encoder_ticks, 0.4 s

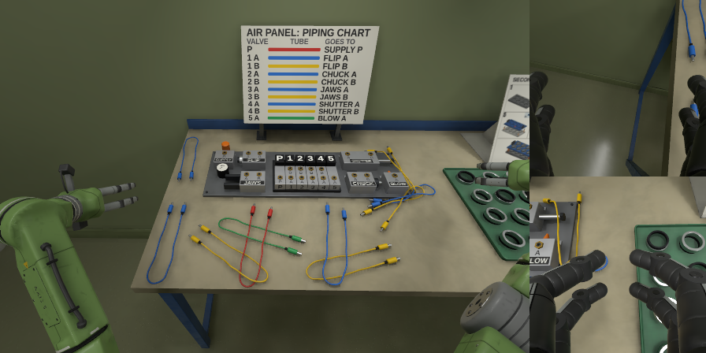R joints 50 15 62 44 68 -105 82, 582 -579 165, 74 0 -68, 1 -100 0, 22, tips 18 -19 146, 18 19 146, -18 19 146, -18 -19 147. L joints 34 -29 73 83 46 -95 100, 540 419 121, 75 15 -64, 20 -98 0, 126, tips 18 74 147, 18 -74 147, -18 -74 147, -18 74 147. Torso joints 667. Base. Head 0 46. Camera 113 -1 635, 70 0 -72, 0 -100 0
2622,2220,2756,2546,2824,848,2979,22,18,-19,146,18,19,146,-18,19,146,-18,-19,147,2437,1716,2878,2993,2573,965,3188,126,18,74,147,18,-74,147,-18,-74,147,-18,74,147,667,0,0,2048,2048,2568

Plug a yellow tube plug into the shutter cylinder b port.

2570,2284,2700,2492,2749,869,2986,15,18,-15,145,18,14,145,-18,14,145,-18,-14,145,2437,1716,2878,2993,2573,965,3189,126,18,74,147,18,-74,147,-18,-74,147,-18,74,147,667,0,0,2048,2048,2568
